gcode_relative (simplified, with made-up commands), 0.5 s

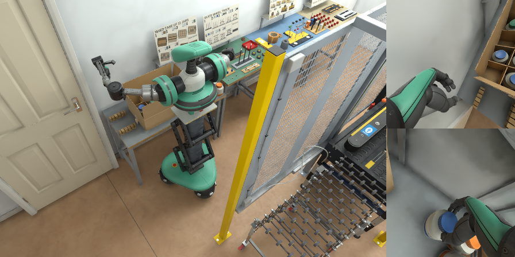R 517 -377 115, -7 0 -100, 100 0 -7, 56, tips 15 12 124, 24 83 126, 6 82 125, -10 40 65, -22 39 59. L 560 391 382, -22 13 -97, -84 48 26, 17, tips 15 -31 124, 24 -62 125, 6 -63 125, -10 -40 66, -21 -39 59. Base. Camera -1116 808 1765, 51 -37 -78, -58 -81 1

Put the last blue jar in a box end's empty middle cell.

T1 G91 G1 X-2.2 Y0.3 Z12.9 A0.0 B0.0 C0.0 S33.6
T1 M100 (thumb) 1.1 16.8 -2.9
T1 M100 (index) -1.1 -11.3 -1.3
T1 M100 (middle) 0.0 -10.1 -1.5
T1 M100 (ring) 0.1 -0.1 -3.2
T1 M100 (little) 0.3 0.0 -1.8
T2 G91 G1 X0.0 Y0.0 Z0.0 A0.0 B0.0 C0.0 S17.2
